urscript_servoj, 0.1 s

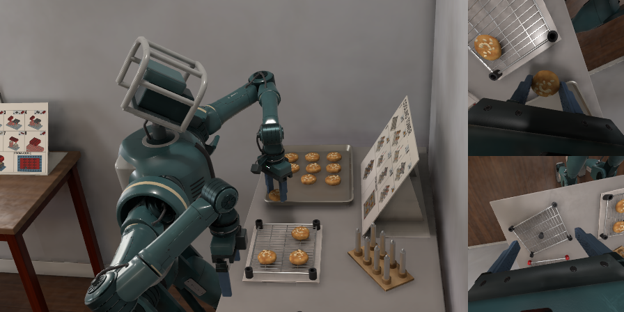R joints 41 92 -7 130 -66 114 -136, 266 -364 234, 0 0 -100, 0 100 0, 110. L joints 102 53 -101 136 -85 84 -52, 307 171 95, 0 0 -100, -71 71 0, 52. Torso joints 357. Base. Camera 539 -1399 1127, -19 85 -49, 98 16 -11
servoj([0.7106, 1.6109, -0.1230, 2.2633, -1.1450, 1.9914, -2.3734]) # right
rq_move(0) # right
servoj([1.7877, 0.9204, -1.7552, 2.3792, -1.4869, 1.4735, -0.9139]) # left
rq_move(133) # left
set_torso([0.357])
set_base([0.000, 0.000, 0.0000])

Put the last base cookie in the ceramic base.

servoj([0.7110, 1.6032, -0.1169, 2.2618, -1.1447, 1.9994, -2.3695]) # right
servoj([1.7774, 0.7380, -1.7327, 2.3444, -1.4755, 1.4478, -0.7683]) # left
rq_move(136) # left
